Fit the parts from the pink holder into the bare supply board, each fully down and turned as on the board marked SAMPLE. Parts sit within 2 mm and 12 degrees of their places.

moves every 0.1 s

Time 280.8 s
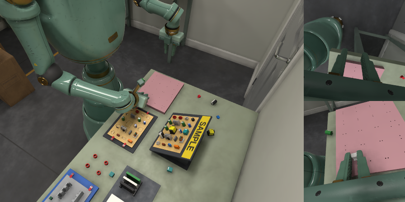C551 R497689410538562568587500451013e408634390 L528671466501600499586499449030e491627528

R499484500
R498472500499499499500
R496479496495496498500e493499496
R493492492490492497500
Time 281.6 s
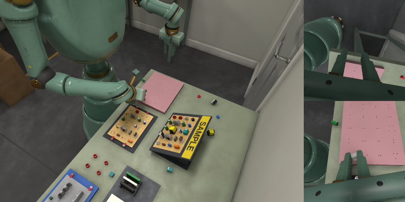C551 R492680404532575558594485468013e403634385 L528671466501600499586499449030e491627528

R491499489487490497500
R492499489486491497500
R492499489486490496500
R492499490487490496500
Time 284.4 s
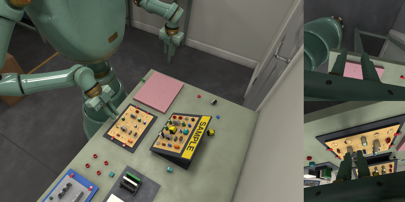C551 R466679371553579468552499586013e372616362 L528671466501600499586499449030e491627528

R490506473
R490508475
R493515485
R496521494
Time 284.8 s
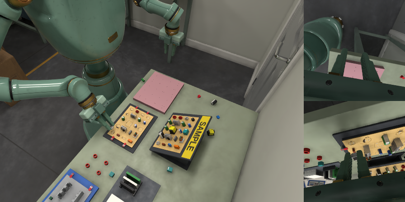C551 R462684362553579468552499586013e371611356 L528671466501600499586499449030e491627528

R499514499
hold
R500500501
hold
hold
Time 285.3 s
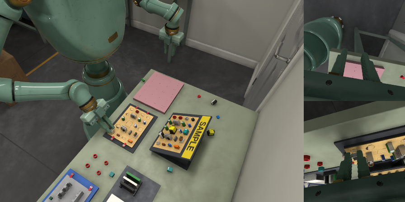C551 R462688361553579468552499585013e371612357 L528671466501600499586499449030e491627528

R500501500
R501501500
R501501501
hold
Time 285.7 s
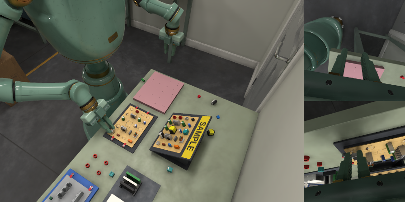C551 R462688361553579468552499585013e371613358 L528671466501600499586499449030e491627528

R500501501
R500502500
hold
R500502500
hold
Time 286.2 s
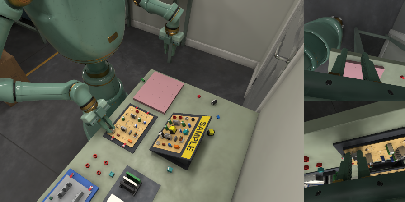C551 R462688362553578468552499585013e371613358 L528671466501600499586499449030e491627528

hold
hold
R499502500
hold
R499503499
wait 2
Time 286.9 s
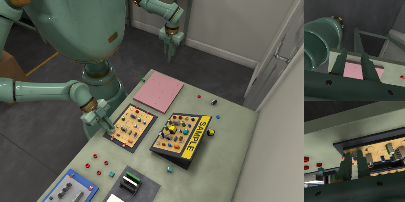C551 R462689362554578468552499586013e371613358 L528671466501600499586499449030e491627528

hold
R499502498
hold
R498503498
hold
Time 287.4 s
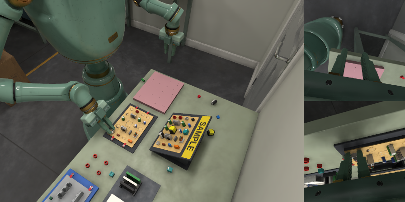C551 R462689361554578469552499586013e371613358 L528671466501600499586499449030e491627528

hold
R499500500
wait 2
R499501501
hold
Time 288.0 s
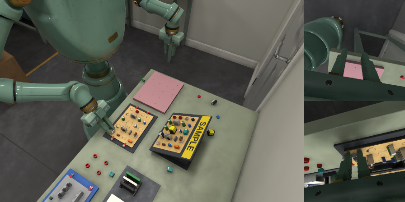C551 R462689361553578468552500585013e371613358 L528671466501600499586499449030e491627528

hold
R499501500500499501515
R499500500500499501505
R499500501501500500495
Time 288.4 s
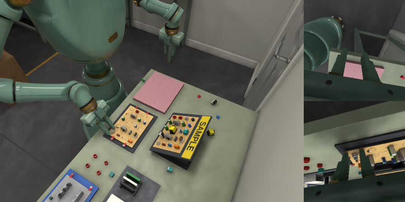C551 R462689361553579468551500586018e371613358 L528671466501600499586499449030e491627528

R500500501500500500495
R500500501500500500500
R500500500
hold
hold
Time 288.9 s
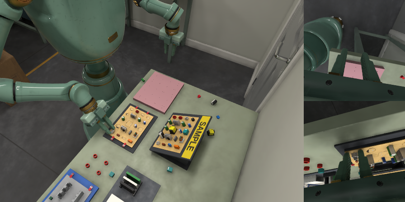C551 R462689361553579468552500586017e371613358 L528671466501600499586499449030e491627528

R497490502 L496501499502506498500
R494481501500499500505e494488489 L492503497503512495503
R494480492501495503500 L491503496503515494500
R497484481502491506500 L491503496503515494495
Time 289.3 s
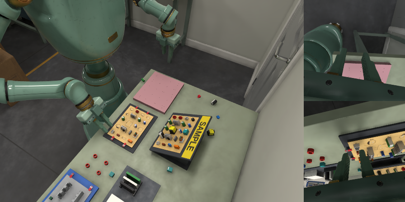C551 R460682359552580472547500588022e370608353 L525672465508600503575496434033e491627528

R499486476502489507500 L493503496503515494500
R499487475502489507500 L493503496503515494500
R498486476502489506500 L492502497503515494500
R498486476502489506504 L491501496503515495500
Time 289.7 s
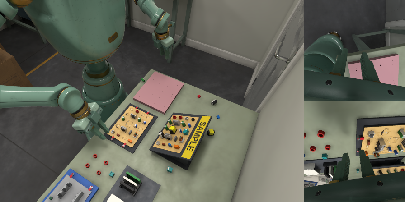C551 R459677349548586483531502595024e373595339 L521673464518598505558493419028e491627529

R498486476502488507500 L491502496504515495500
R498487475502488507500 L492503496504515494503
R499486475502489507500 L492503496503515494500
R498487476502489507500 L491503495503515494497
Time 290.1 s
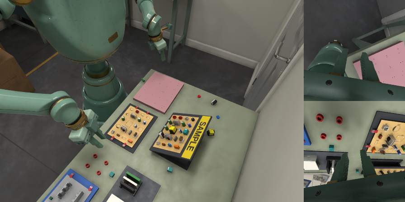C551 R458671338541591493514501599026e376582330 L518675462528596505537494407028e492626530

R497489479502490506500 L491502495503515495500
R497490482501492505500 L491502495503515495500
R499492488501494504500 L492502496503515494500
R500494492501496503500 L492503496503514494500
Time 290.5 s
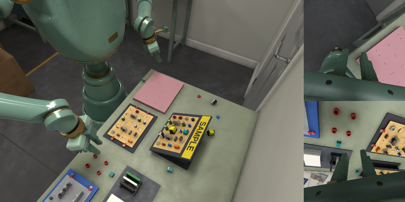C551 R457667331535594499503500600026e377576328 L514676459537593502515496401025e493626530

L491503495503514495500
R500499499500499500500 L491502494502515495500
L491503494500516494500
L491504493498516493503
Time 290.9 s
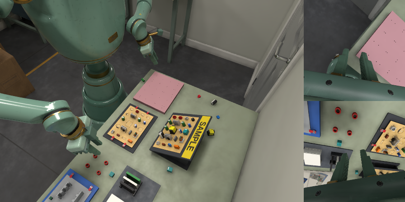C551 R457666330534594500502500600026e378575328 L510677457545589494491498400025e496625531

L490505492496516493500
L490505492496516494495
L490505492496516494500
L490505492496515494500
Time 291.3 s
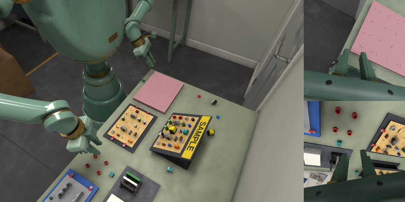C551 R457666330534594500502500600026e378575328 L506680453550584478467495406023e500622533

L489505492496515494500
L489504491496516494500
L489504492496516494500
L489504492496516494503
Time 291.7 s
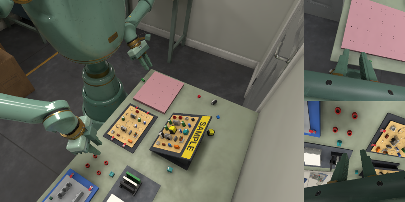C551 R457666330534594500502500600026e378575328 L501682449550577461445494416024e503620533

L488504492496516493500
L488504492496516493496
L488505492497516494500
L489504492497516494500
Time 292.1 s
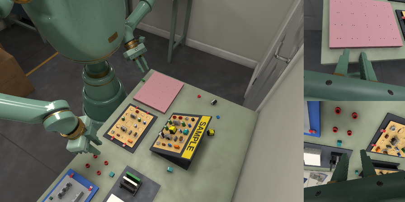C551 R457666330534594500502500600026e378575328 L496684446547570446426497433022e506619532

L488504492496516494500
L489505492496515494500
L494508493498509497500
L498510494499503499503
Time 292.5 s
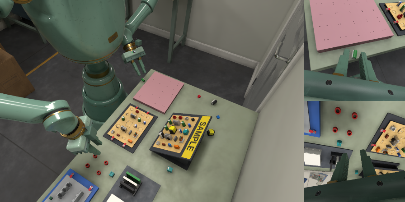C551 R457666331534594500502500600026e378575328 L492687442541564435416500446022e508619530

L500507496
L500502499
L500499500500500501496
hold
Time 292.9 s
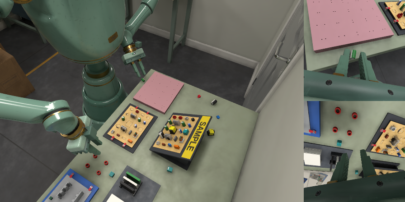C551 R457666330534594500502500600026e378575328 L492688441541564435416499446021e508620529

hold
hold
L500500501
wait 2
L500500500
L500502499501500499503
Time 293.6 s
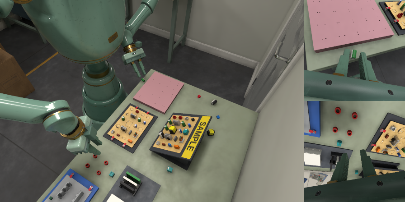C551 R457666330534594500502500600026e378575328 L492688442541564435416499446022e508619529

L500505498
L501507498500500500495
L501508498
L501508498
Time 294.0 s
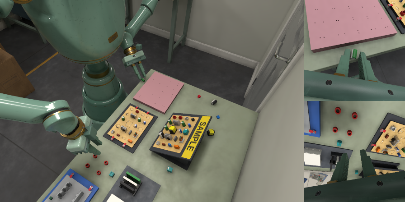C551 R457666330534594500502500600026e378575328 L493691441541564435416500446019e507620528

L502506497
L502504497
hold
hold
hold
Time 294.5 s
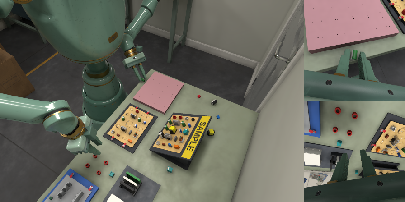C551 R457666330534594500502500600026e378575328 L493693440541564435416500446019e507621526

L500500500500500500495
hold
L500500500500500500496
hold
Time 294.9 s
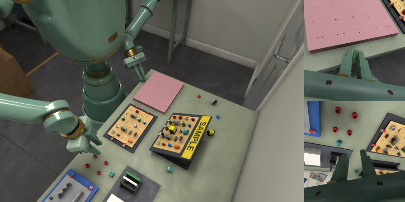C551 R457666330534594500502500600026e378575328 L493693440541564435416500446011e507621526

L500500500500500500497
hold
L499499500500500500497
L499499501500500500497
L500500501500500500497
L500500500500500500497
L500500500500500500497
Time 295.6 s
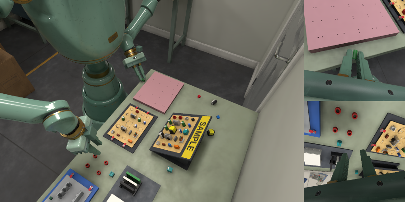C551 R457666330534594500502500600026e378575328 L493693440541564435416500446011e507621526

L500495500500500500497
L500485501500500500497
L501479500500500500497e507494504
L501477500500499500497
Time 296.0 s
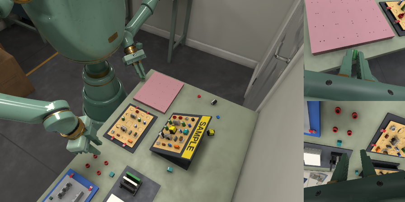C551 R457666330534594500502500600026e378575328 L493687440541565435416500446011e509620528

L499482496500497502497
L496492491499493508497
L495498487498489512500
L495499486498488513500
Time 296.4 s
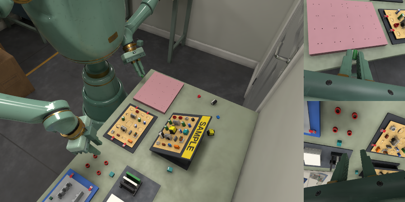C551 R457666330534594500502500600026e378575328 L492683436540568439422490438011e507621527

L495499487498488512500
L495499487498488512500
L496499487498488513500
L496499486498489513500
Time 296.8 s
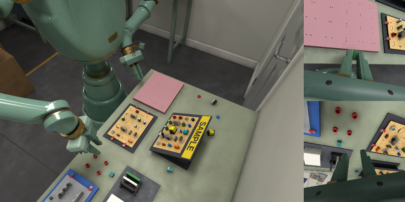C551 R457666330534594500502500600026e378575328 L490683431537574444438475426011e503624523

L495499486498489513500
L495499486498488513497
L495499487498488513497
L495499487498489512500
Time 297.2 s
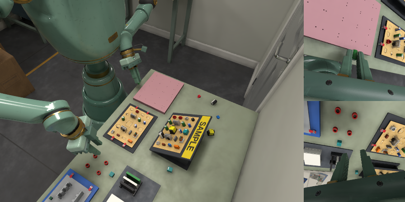C551 R457666330534594500502500600026e378575328 L488682424532579448459462417011e499628519

L496499487498489512497
L496499487498488513497
L496499487498488513500
L496499487498489513500
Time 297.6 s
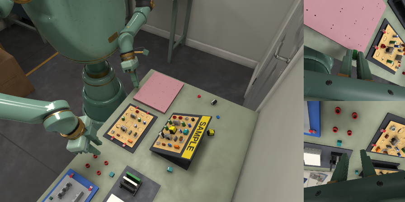C551 R457666330534594500502500600026e378575328 L486682418525583450482454413011e494630514

L496499487498489512497
L496499486498488512497
L497499487498488513497
L497499488498489513500
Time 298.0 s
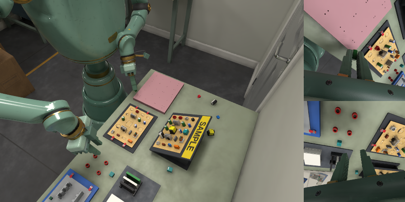C551 R457666330534594500502500600026e378575328 L485682413518586452507450414011e491632509

L497499488498489513497
L497499487498488513497
L496499486498488513497
L496499487498489512500
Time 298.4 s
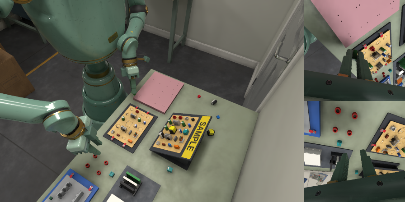C551 R457666330534594500502500600026e378575328 L483682407509587452532452418011e487633505

L497498487498488512497
L497498487498488513497
L497499488498489513500
L496499488498489513500
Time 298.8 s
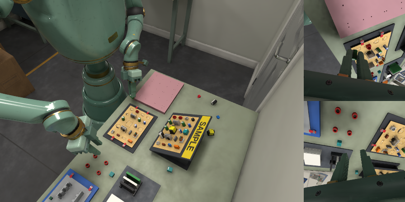C551 R457666330534594500502500600026e378575328 L482681401500587450554458427011e484634500

L496499488498488513497
L496499487498488512497
L496499487498488512497
L497500487498489513497
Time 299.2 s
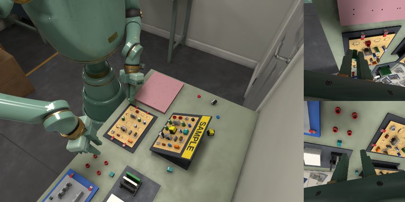C551 R457666330534594500502500600026e378575328 L480681395493585447574469440011e480634496

L497499486498489513497
L497499487498488512500
L496500487498488512497
L497500487498488513497
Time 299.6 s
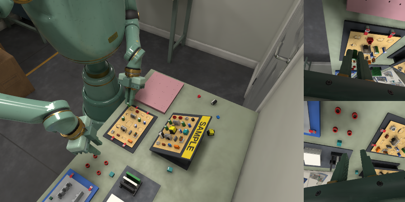C551 R457666330534594500502500600026e378575328 L478681389487581443588483455011e477634492

L497500488498488513497
L497499489498489512500
L498506492498491509497
L499518496499496505497
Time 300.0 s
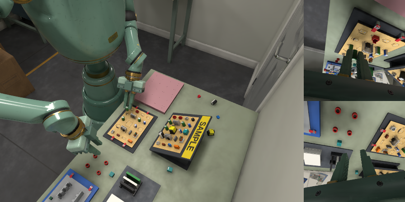C551 R457666330534594500502500600026e378575328 L477682384482577439596499471011e474634489

L500520500500499501497
L501510501500500499497
L500502501500500500497
L500500501500500500497
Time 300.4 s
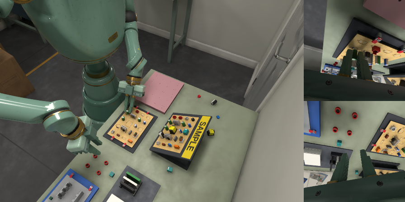C551 R457666330534594500502500600026e378575328 L477688384482577438596500472011e474634488

L500499500
L499499500500500500497
L498499500500500500497
L499500500500500500497
L499500500500500500497
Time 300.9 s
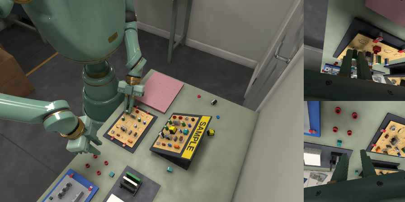C551 R457666330534594500502500600026e378575328 L477687384482577438596500472011e474634488

L500500500500500500497
L500500500500500500497
L500501500500500500497
L499501500500500500497
L499500500500500500497
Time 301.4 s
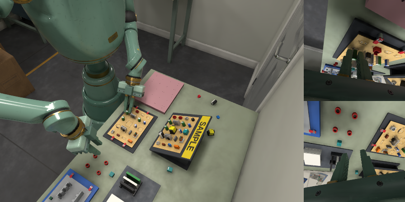C551 R457666330534594500502500600026e378575328 L476688384482577438596500472011e474634488

L500500501500500500497
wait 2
L500500500
L500500500500500500497
L501500500500500500497
L501500500500500500497
L501500501500500500497
L501500501500500500497
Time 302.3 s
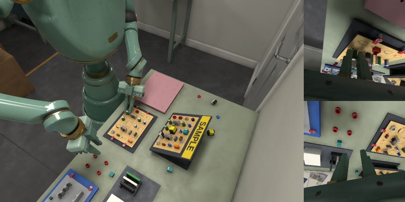C551 R457666330534594500502500600026e378575328 L477688384482577438596500472011e474634488

L501500501500500500497
L500500501500500500497
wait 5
L500500502
L500500502500500499497
hold
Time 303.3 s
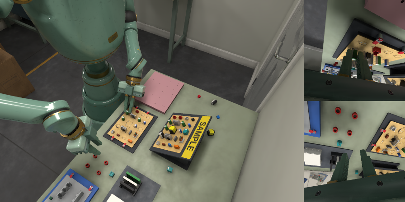C551 R457667330534594500502500600026e378575328 L477688384482576438596500472011e474634488

L500501501501500500497
hold
hold
hold
L501500502500500500497
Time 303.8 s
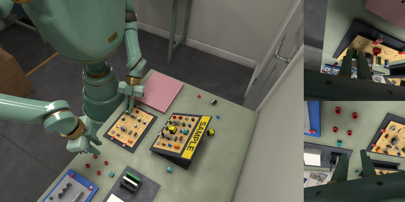C551 R457666330534594500502500600026e378575328 L477688384482576438596500472011e474634488

hold
L500501502
hold
L500502502
L501503502
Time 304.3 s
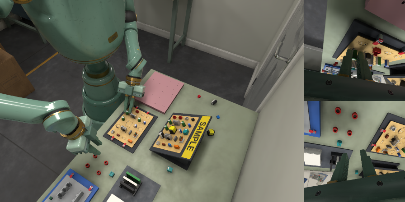C551 R457666330534594500502500600026e378575328 L477689384482576438596500472011e474634488

L501503502
hold
hold
L501500502501500499504
hold
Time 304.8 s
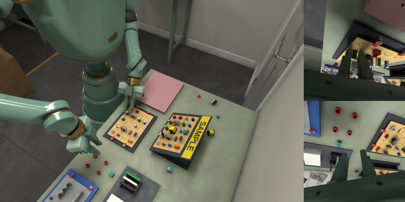C551 R457666330534594500502500600026e378575328 L477689384482577438596500472015e474634488

L500499500500500500500
hold
hold
hold
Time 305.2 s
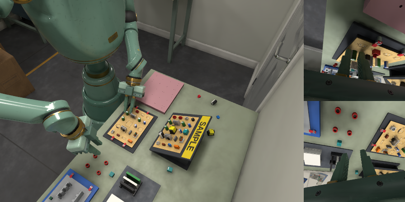C551 R457666330534594500502500600026e378575328 L477689384482577438596500472015e474634488

hold
hold
L501487505
L504477509501501500504
L509480514505505497500
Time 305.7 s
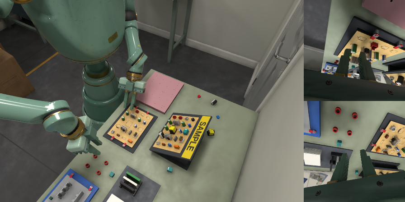C551 R457666330534594500502500600026e378575328 L478683387482578440595499470019e474634491

L515487516510509495500
L518490518512510494500
L519491519512511493500
L518491520513511493500
